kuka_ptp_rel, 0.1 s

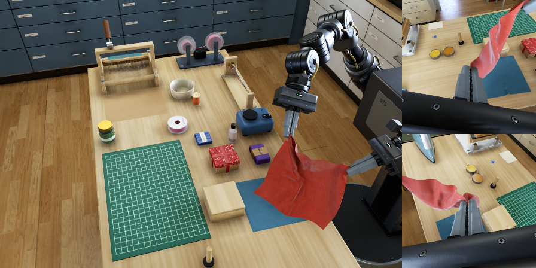R joints 140 -5 -128 60 -10 38 -55, 640 144 1129, 41 68 -61, 91 -31 27, 2. L joints 157 49 -110 124 -70 -2 -39, 526 291 1101, 86 -10 -51, -28 -92 -28, 2. Torso joints 474. Camera 1067 797 1816, -19 -71 -68, -97 26 0

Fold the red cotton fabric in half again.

R: PTP_REL {A1 -0.16, A2 -0.93, A3 0.32, A4 0.16, A5 -2.06, A6 -1.18, A7 -1.75}
R: GRIP(3.8)
L: PTP_REL {A1 1.47, A2 -3.84, A3 -2.51, A4 -2.28, A5 -2.31, A6 3.93, A7 1.65}
L: GRIP(3.2)
